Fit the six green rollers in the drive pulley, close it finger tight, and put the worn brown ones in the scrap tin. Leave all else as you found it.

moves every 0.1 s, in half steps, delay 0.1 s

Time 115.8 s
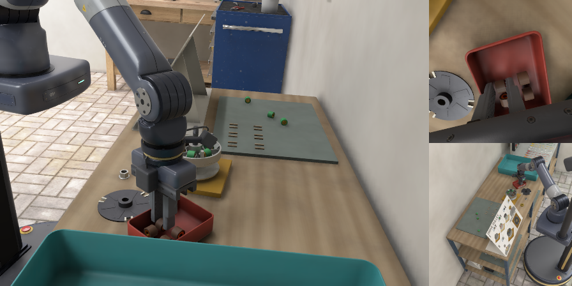C526 R486607387500600500576500435020e439495433

R500476500
R501454501
R509428514500504500500
R521416533500508500510
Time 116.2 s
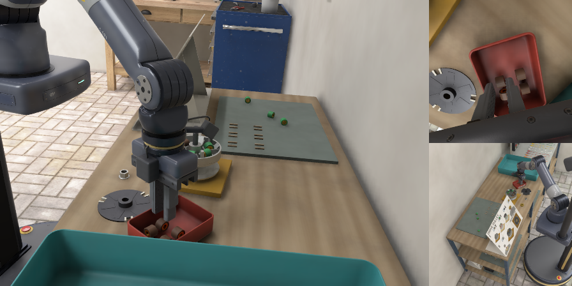C526 R486601387500600500575500434020e438492434

R533428561500514500500
R542450584501518501500
R549468596501520501500
R551478598500522500500
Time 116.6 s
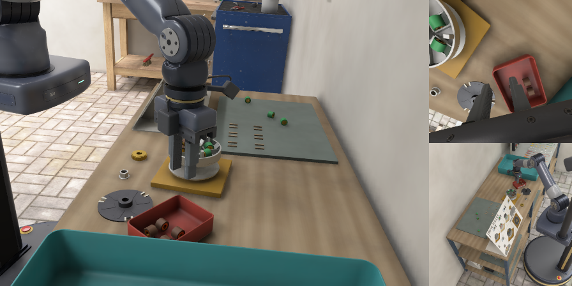C526 R494587401500600500567500426030e439481444

R552484599500522500500
R555488602500522500500
R558494602501522499500
R555498599501522499500
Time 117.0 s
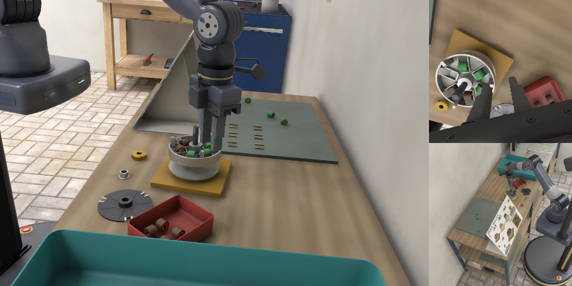C526 R506584423500600500554500416030e444478455

R554500600501524499500
R552502599500522497500
R551504601500522494500
R551506603501522493500
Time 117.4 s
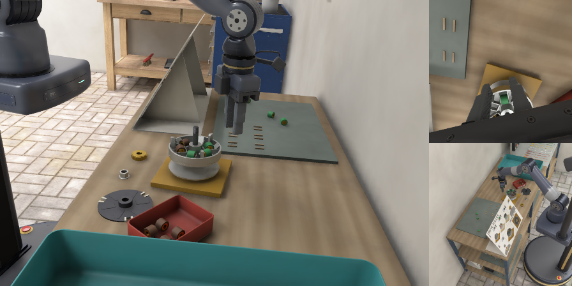C526 R517585442501600500541500409030e450479467

R552508602501522493500
R555510599501522493500
R556510598500522492500
R555510596501522490500
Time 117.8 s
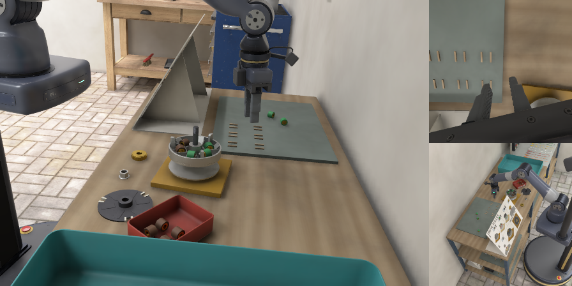C526 R530587467506600499523498403030e456482478

R555508596501522490500
R553508595503522491500
R553510595503522491500
R556514595503522491500
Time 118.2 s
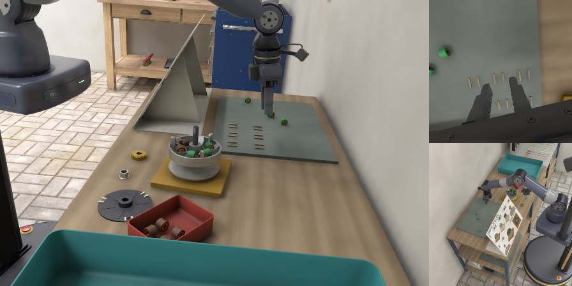C526 R543589488512599498506498400030e461488489

R555516596504522493500
R552516593504520493500
R539514575503516494500
R525510552501510496500
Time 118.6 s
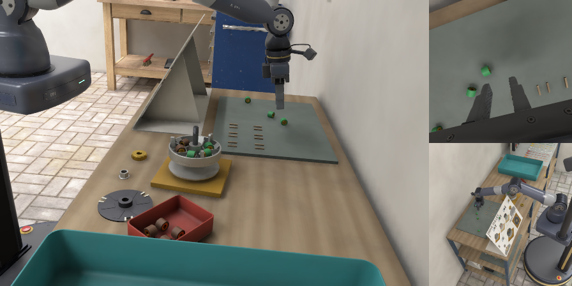C526 R553593506516599498492499400030e466501500

R513504524501506499500
hold
R499498499
hold
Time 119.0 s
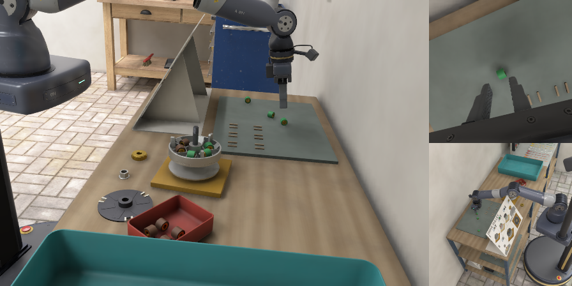C526 R557594513517599498486500401030e468508504

hold
hold
hold
R498498496
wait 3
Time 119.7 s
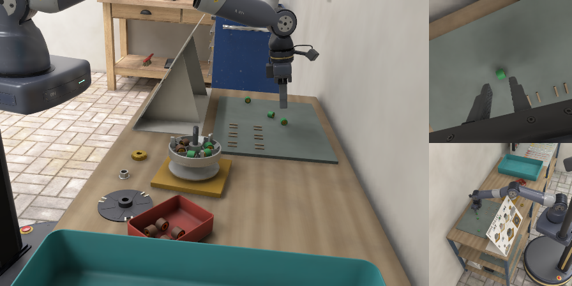C526 R557594513517598498486500401030e468508504

R499510499500488500500
R501524499500476500500
R504532496500472500500
R504532496501472499500
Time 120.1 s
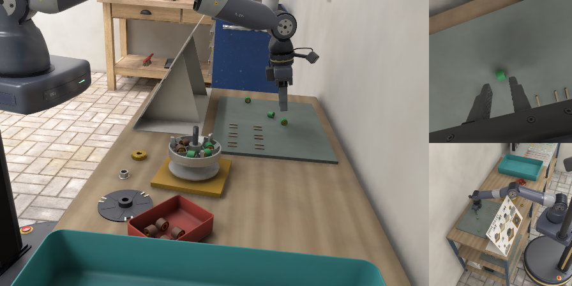C526 R557596513517599499492500400030e469510504

R503528497500482497500
R501524499
R501520499500500500500
R501516499500500500470
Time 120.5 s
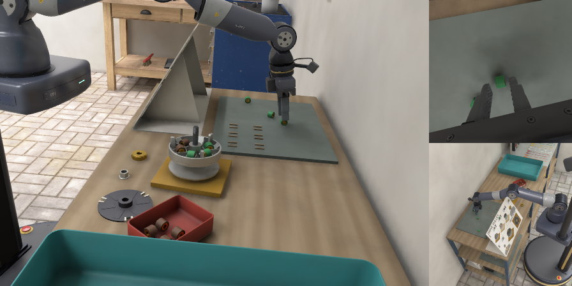C526 R559604512518598502509500400030e470515503

R500510497
hold
R499498499
hold
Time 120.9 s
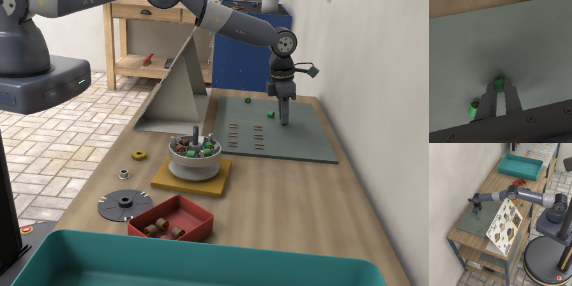C526 R559606512518598501509500400015e470518503

hold
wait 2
R494482497501502501500
R490464493502506504500
R471448472503520506500
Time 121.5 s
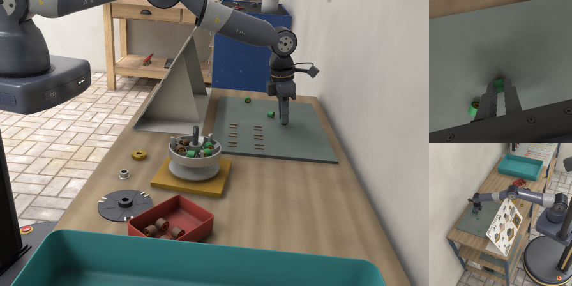C526 R559606512517598502508500400014e470518503

R451446450504538507500
R439450434506550508500
R432462427506556511500
R427470420506558514500
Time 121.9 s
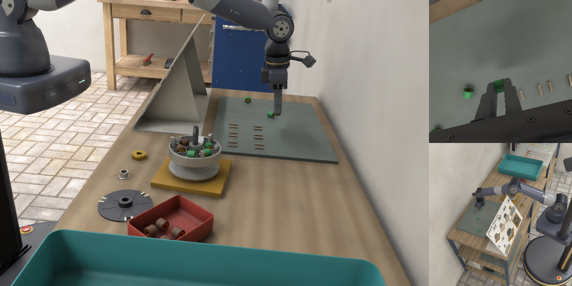C526 R552596505514599501488503401014e466501498

R426476418503560514500
R426480421502560513500
R426482421502560510500
R427482420502560507500
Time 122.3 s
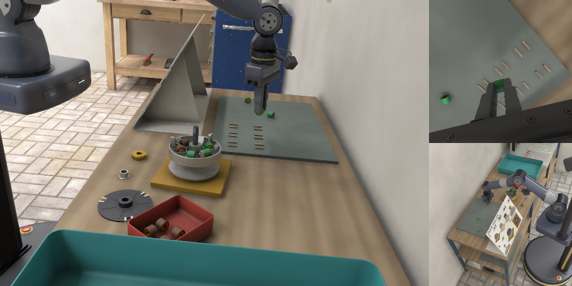C526 R535590486504600500442503418014e460487489

R429482418500560506500
R429484418500560503500
R427486420499560501500
R429488421500560500500
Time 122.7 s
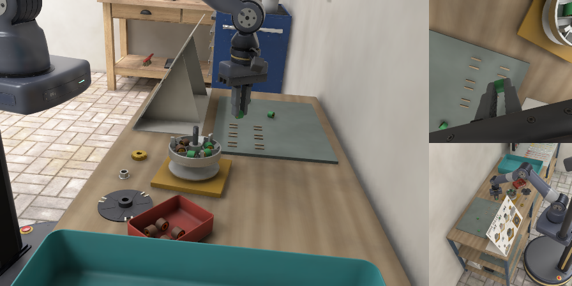C526 R520587469501600500412501452014e453477480

R430488423500560500500
R431488421500560500500
R436490425499556501500
R450492445499542501500
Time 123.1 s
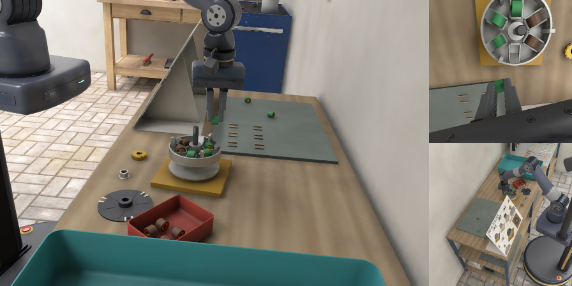C526 R505584452501600500400501496014e444469471

R467494466500526500500
R483498483500512500500
hold
hold
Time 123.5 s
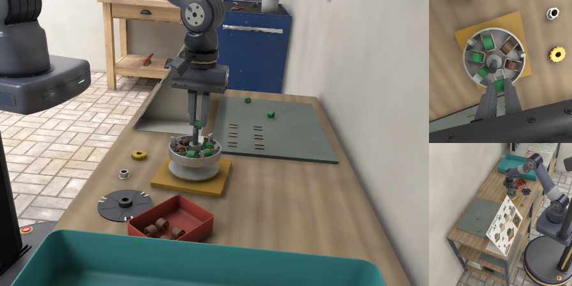C526 R497584443501600500402501518014e440467467

R499498501
R497498500500500500500
hold
R497508500
R499528501
R497538503
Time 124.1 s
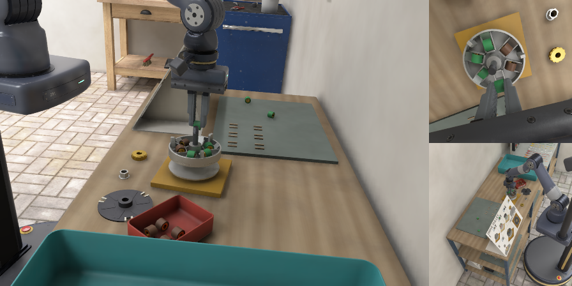C526 R497584443500600500402500519014e441467467

R499532501
R497522500
R499516499
R500508500
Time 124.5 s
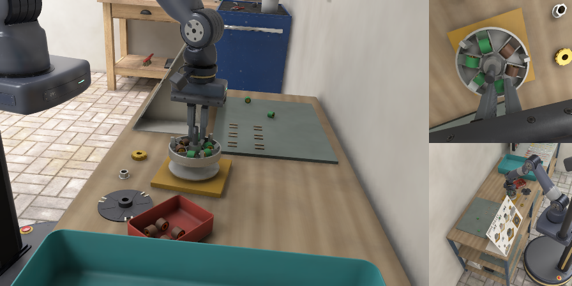C526 R497591443500600500402500518014e444471466

R503504500
R506504500
R507504498
R506506500
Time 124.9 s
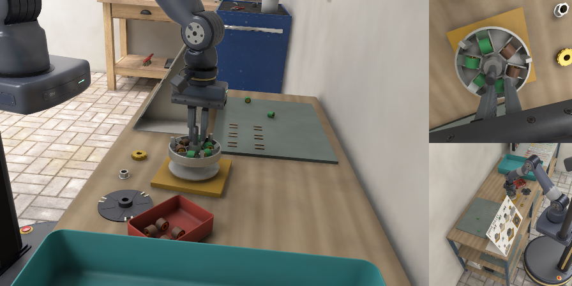C526 R498592443500600500402500519014e444472466

R500506500
R497506500
R496506499
hold
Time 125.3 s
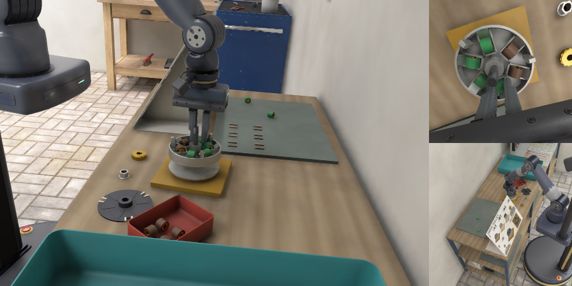C526 R498594443500600500402500518014e445473465

hold
R497500500500500500514
R497500500500500500505
hold
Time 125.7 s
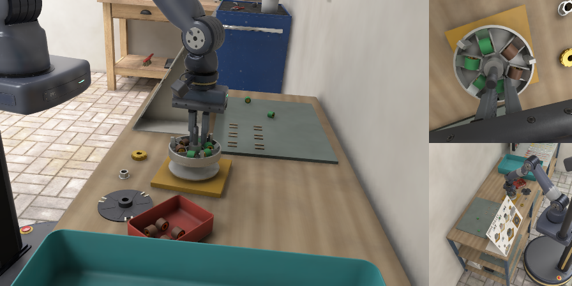C526 R498594443500600500402500519014e445473465

R500498500
R500494500
R499478501
R499460501500498500500
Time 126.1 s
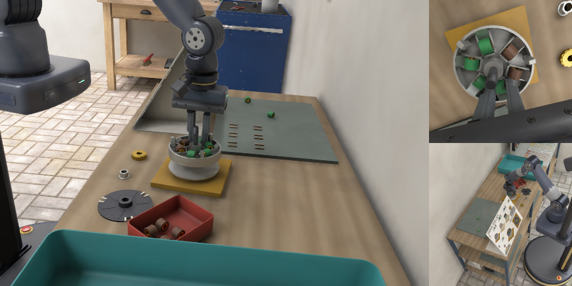C526 R498594443500600500402500519019e445473465

R496452502500490500500
R493450499500476500500
R487464496500452500500
R483480495500432500500
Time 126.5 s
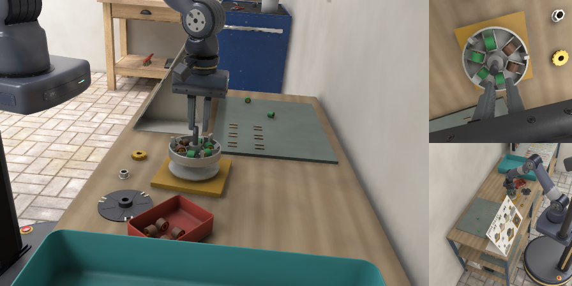C526 R498586443500600500401500513019e441468467

R479492493500422500500
R479500493500420500500
R479510493500422500500
R481520493500426500500
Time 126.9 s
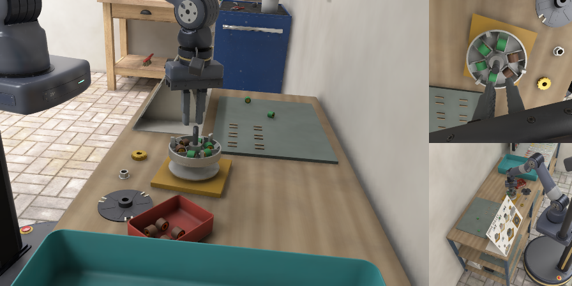C526 R494583442500600500410500456019e438465467

R486530495500448500500
R491538497500472500500
R493530499
R493518499
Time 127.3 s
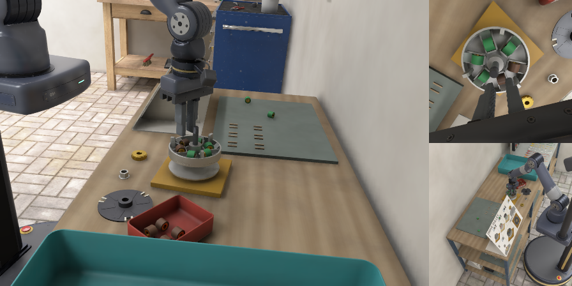C526 R491589441500600501434501425019e440467465

R494512500
R494514500
R496514499
R499510499500500500482
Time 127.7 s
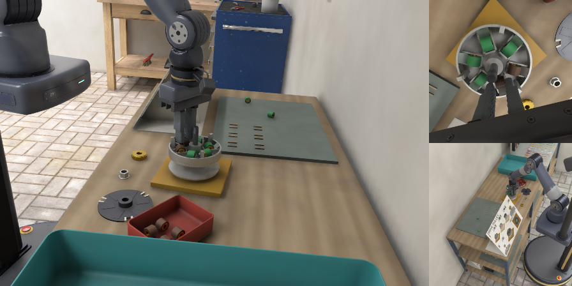C526 R490592441500600500434501424018e441469464

R499506499
hold
R497502500
hold
hold
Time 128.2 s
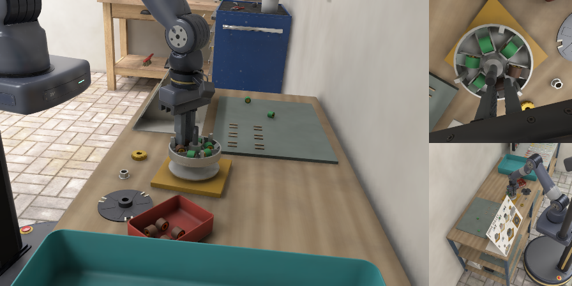C526 R490594441501600500435501424014e441470464

R497484500
R497464500
R498432496
R500410489
R503408465
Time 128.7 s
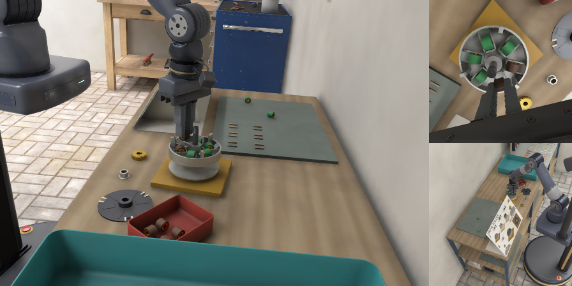C526 R490586440500600500434501424014e438466465

R507426438
R509460415
R513490402
R513518402
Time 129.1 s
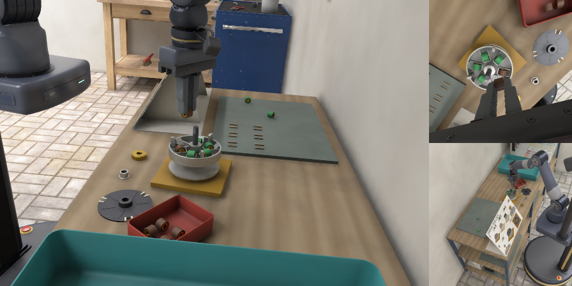C526 R492571428501600501434501425014e433462462

R513532405
R513542411
R513550411
R513558416
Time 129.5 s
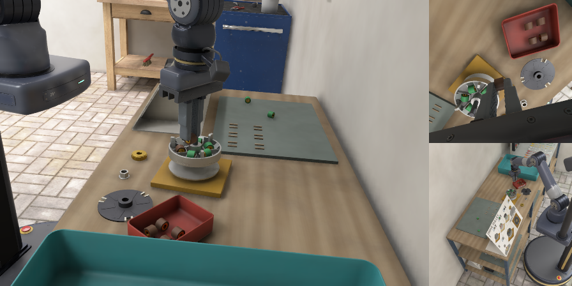C526 R495577408500600501434501424014e437474450

R511564422
R508572433
R507576449
R502574472
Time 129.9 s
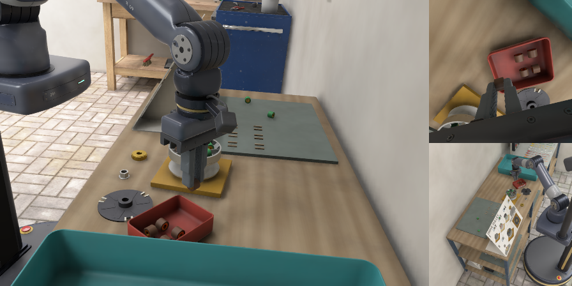C526 R498589392500600501434501425014e442491439

R498564493
R496546502
R494530503
R497514503
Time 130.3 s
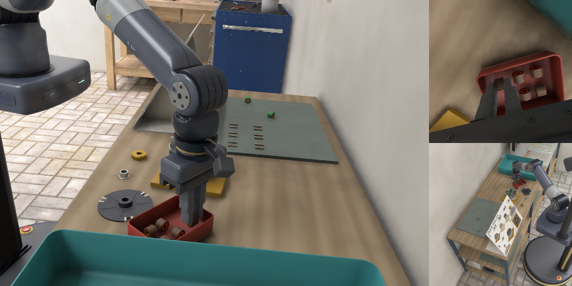C526 R498605387500600501434501424014e444502435

hold
hold
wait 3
R500498503
hold
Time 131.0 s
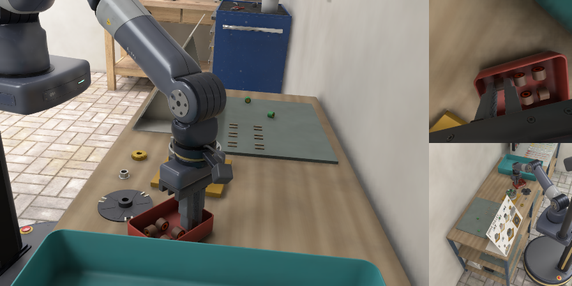C526 R498607387500600500434501424014e445503435

hold
hold
R499498501500500500514
R499498501500500500506
hold
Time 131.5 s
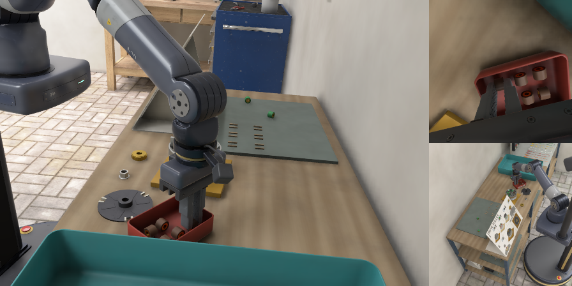C526 R498607387500600501434501425015e445503435

hold
R497488500
R497470500
R499450507499496499500
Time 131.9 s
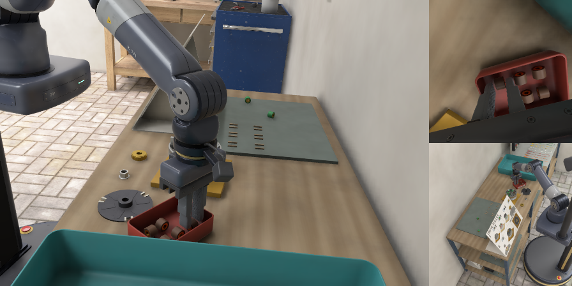C526 R498605387500600501434501424020e445502435

R505434518499492499500
R515434542500484500510
R526446574501472501500
R532460594500464500500
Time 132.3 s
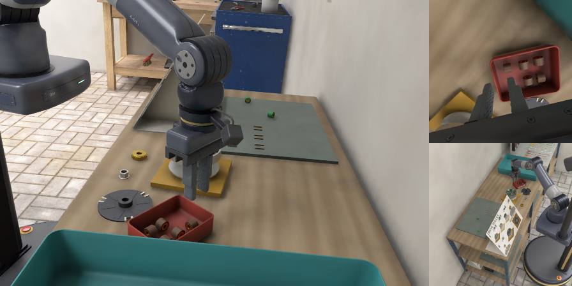C526 R499594392501600500439501420025e443493439

R535470597500462500500
R536478595500462500500
R535484597500460500500
R534486598500460500500
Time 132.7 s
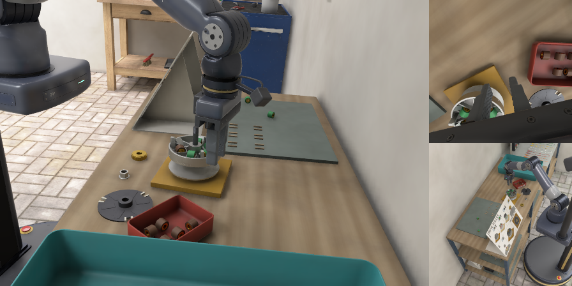C526 R508587415501600500467500405030e446484451

R535488597500460500500
R538490597500460500500
R538492599503460500500
R535492600503460500500
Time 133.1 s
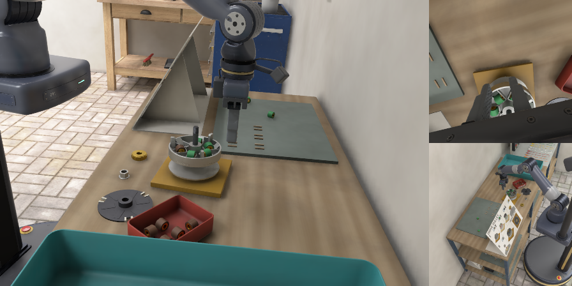C526 R517585436500600500497500400030e450481462

R535490597501460499500
R537490601503460497500
R537492601503460497500
R537494601503460497500
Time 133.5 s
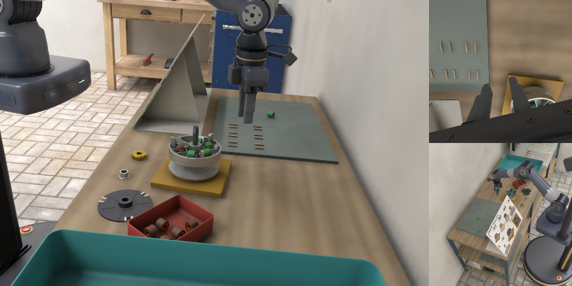C526 R525583458501600502527501404030e454480473

R538496602503460497500
R538496602503460497500
R537496598501460496500
R534496595503460494500
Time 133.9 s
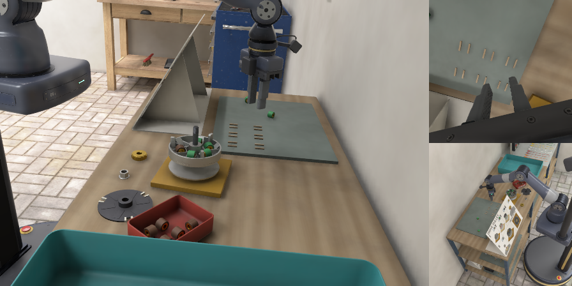C526 R534583480502600503555502417030e458483484

R532498597504460496500
R534498598501460496500
R534498595501460496500
R535500597501460496500
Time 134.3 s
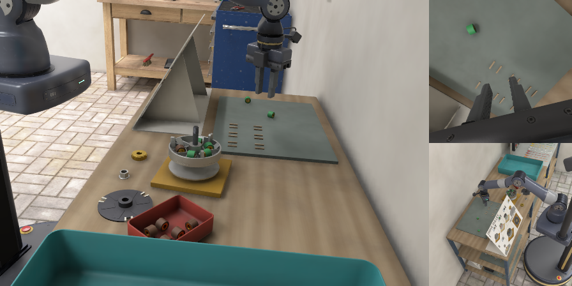C526 R541582501504600505578500437030e461488494

R535502594501462496500
R532502583501466496500
R523500557501476496500
R512498534500486497500
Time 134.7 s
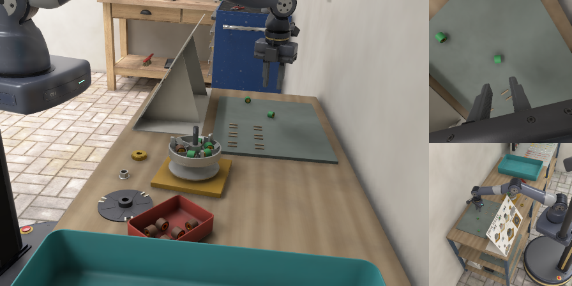C526 R549583520505600507592499460030e465499504

hold
hold
hold
R499498499
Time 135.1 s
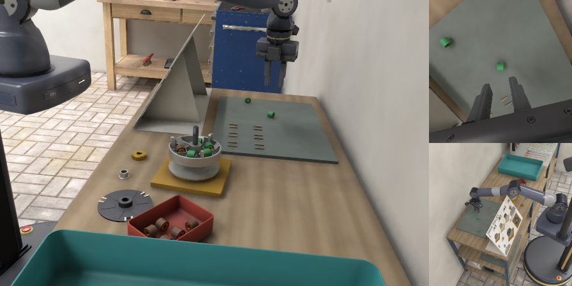C526 R550583523505600507593498464030e466502506

hold
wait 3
R496498496
hold
hold
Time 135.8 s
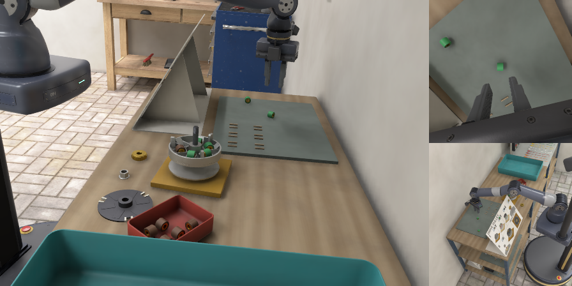C526 R550583523505600507593498464030e466502506

R499498499
hold
R499502499
R499522501501510501500
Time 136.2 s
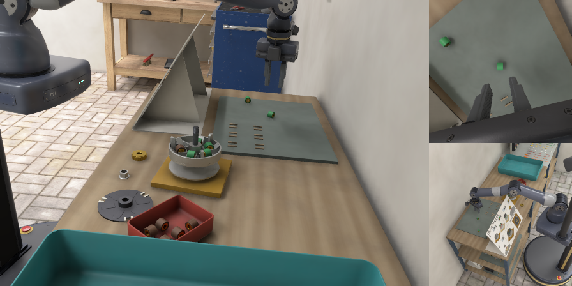C526 R550583522505600507593498464030e466502506

R502542504501520501500
R502554504501526501500
R500554503503526500500
R500556503503526500500
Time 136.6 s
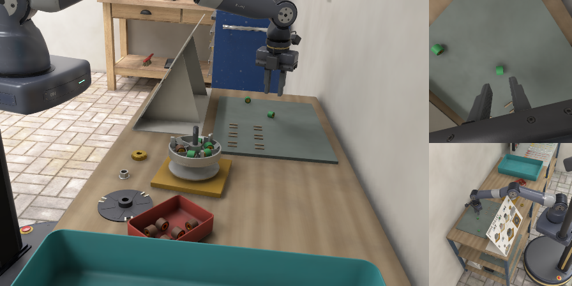C526 R551591523505600507588499452030e467508507

R502550504501524501500
R500542503
R499528501500504500500
R499520501
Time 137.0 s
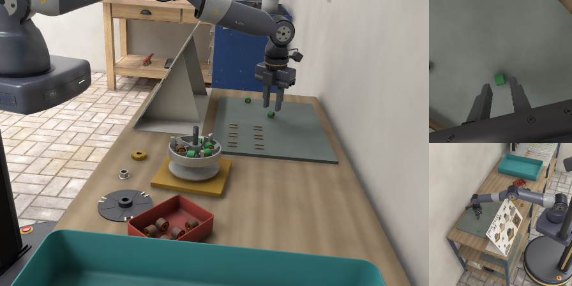C526 R551601524505600507579501439030e469516507

R499518501500500500470
R497510500
hold
hold
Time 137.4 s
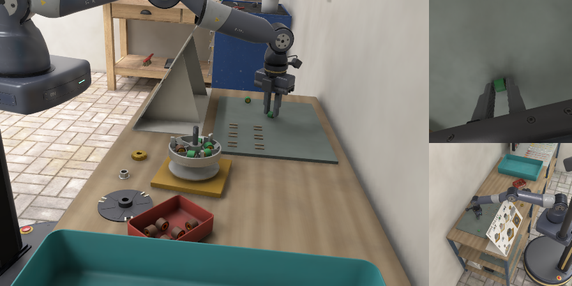C526 R551607525505600507579501439016e470519508

R499498499
hold
hold
hold
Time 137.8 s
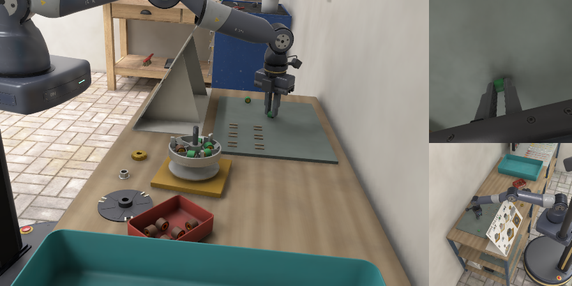C526 R551606525505600507579501439014e470519508

R497480497
R494458494500502500500
R484434479499510501500
R471420461497520503500
R458420446499530504500
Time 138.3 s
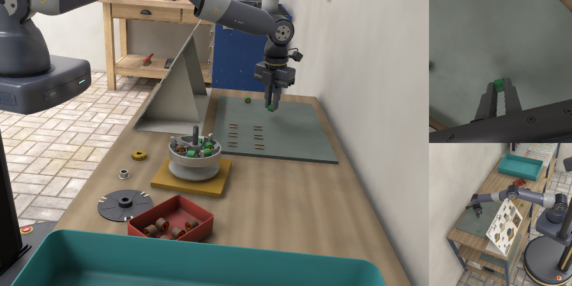C526 R550599523505600507577500436014e468511507

R450430436499536504500
R444440425497540506500
R443450421497542506500
R443456418497544506500
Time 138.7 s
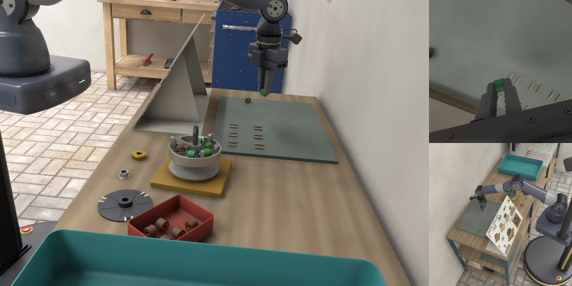C526 R540584510504600504558501419014e461490500

R441460417497546506500
R438470417497544503500
R437476415497546503500
R437478415497546503500
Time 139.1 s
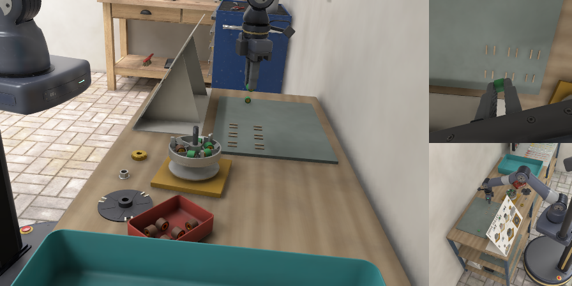C526 R528576492502600502528501404014e453476492

R438480417499546501500
R438482417499548501500
R437486415499548501500
R437492415500548500500
